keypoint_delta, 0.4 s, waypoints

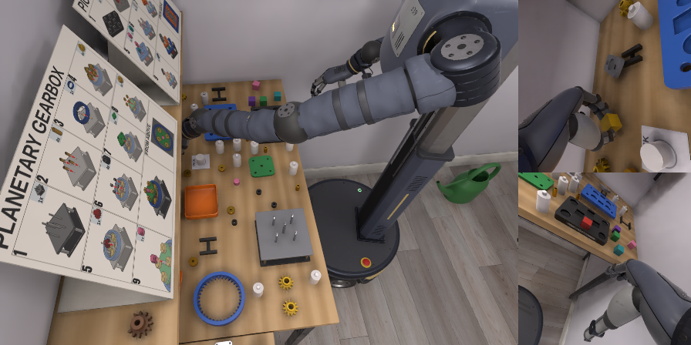R 292 856 938, 1 100 0, -100 1 9, 96, tips 15 -12 123, 21 106 124, 4 106 125, -13 107 122, -28 104 102. L -256 873 674, -26 93 -26, 71 0 -71, 22, tips 15 -30 124, 24 -66 125, 7 -66 125, -10 -41 61, -21 -39 56. Base. Camera 1710, 2 83 56, 100 -3 0

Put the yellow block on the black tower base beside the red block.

R500500499500500501500499501t500500500i500500500m500500500r500500500 L564453519480505530506503514t502484495i499508498m499508497r500499496l500500498 B500500500
